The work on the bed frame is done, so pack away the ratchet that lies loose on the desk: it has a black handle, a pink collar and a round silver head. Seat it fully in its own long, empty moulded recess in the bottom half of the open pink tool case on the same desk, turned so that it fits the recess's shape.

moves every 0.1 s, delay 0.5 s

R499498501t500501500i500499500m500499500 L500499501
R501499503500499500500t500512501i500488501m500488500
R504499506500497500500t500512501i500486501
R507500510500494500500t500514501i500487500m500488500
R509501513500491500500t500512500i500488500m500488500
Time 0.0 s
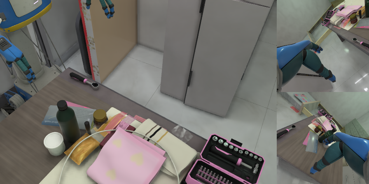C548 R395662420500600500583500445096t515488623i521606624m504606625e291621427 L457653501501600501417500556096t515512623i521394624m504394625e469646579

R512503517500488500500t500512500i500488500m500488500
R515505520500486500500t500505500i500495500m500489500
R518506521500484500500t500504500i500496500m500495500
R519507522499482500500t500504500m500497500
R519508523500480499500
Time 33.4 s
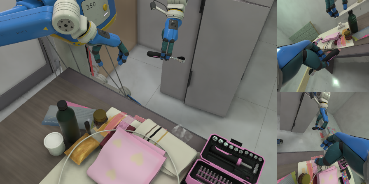C548 R476646414500600499596500528047t515516624i522578625m504578625e374616405 L523667446483596480500520598013t516467624i521439625m504439626e556649557

B516501500
B516500500
B516500500
B516500500
B516500500
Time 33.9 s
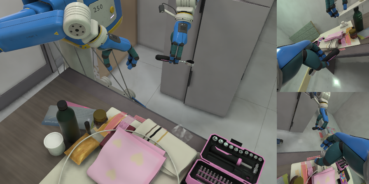C548 R484646409500600499596500528047t515516624i522578625m504578625e382616399 L531667441483596480500520598013t516467624i521439625m504439626e563649551

B515500500
B514500499
B514501499
B513501500
B513500500
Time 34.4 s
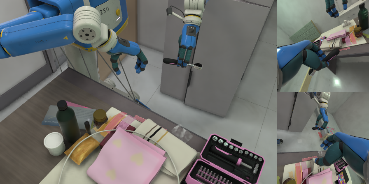C548 R491646404500600499596500528047t515516624i522578625m504578625e389616395 L538667436483596480500520598013t516467624i521439625m504439626e570649547

B512500500
B512500500
B511500500
B510500500
B510500500
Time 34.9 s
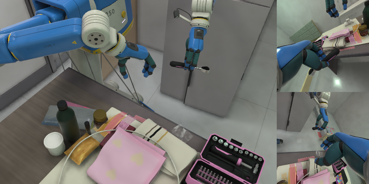C548 R497646400500600499596500528047t515516624i522578625m504578625e395616391 L544667432483596480500520598013t516467624i521439625m504439626e577649543

B509500500
B508500500
B507501500
B507500500
B507500500
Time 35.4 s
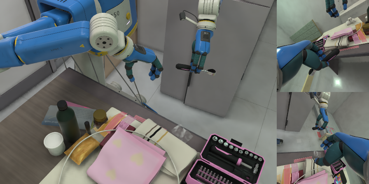C548 R502646396500600499596500528047t515516624i522578625m504578625e400616388 L549667429483596480500520598013t516467624i521439625m504439626e582649539

B506500500
B504500500
B503500500
B503500500
B503500500
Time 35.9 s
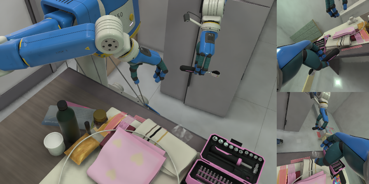C548 R505646394500600499596500528047t515516624i522578625m504578625e403616386 L553667427483596480500520598013t516467624i521439625m504439626e585649537

hold
hold
hold
B501501499
B502501498
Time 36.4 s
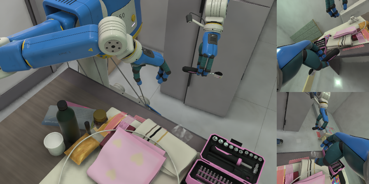C548 R507646393500600499596500528047t515516624i522578625m504578625e405616384 L554667425483596480500520598013t516467624i521439625m504439626e587649536

B503501497
B503501496
B504502496
B505503495
B506503494
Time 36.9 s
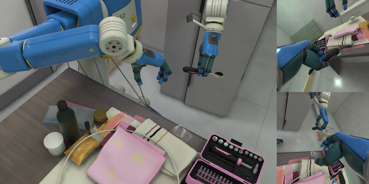C548 R507646393500600499596500528047t515516624i522578625m504578625e405616384 L555667425483596480500520598013t516467624i521439625m504439626e587649536

B506503493
B507503492
B508504491
B509504491
L500498501 B509505490
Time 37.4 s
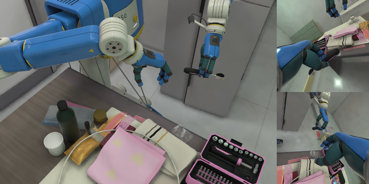C548 R508646392500600499596500526047t515516624i522578625m504578625e406615384 L556667423482596480501520598013t516467624i521439625m504439626e590649534

B510505489
B510505489
B511505488
B512506487
B513506486
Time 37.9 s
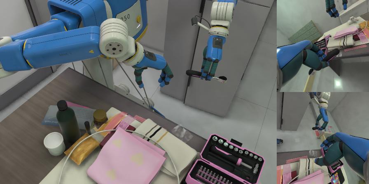C548 R508646390500600499597500524047t515516624i522578625m504578625e406615385 L557667420482596481504520598013t516467624i521439625m504439626e595649529

B513506486
B513506486
B514507485
B515507484
B515507484
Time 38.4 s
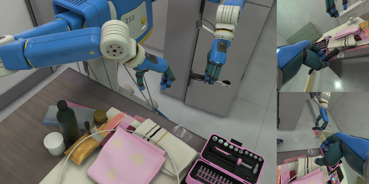C548 R509646387500600499598500519047t515516624i522578625m504578625e407615387 L560667415481596482508520598013t516467624i521439625m504439626e601649522

B515507484
B515508483
B516508483
B516508483
B516507482
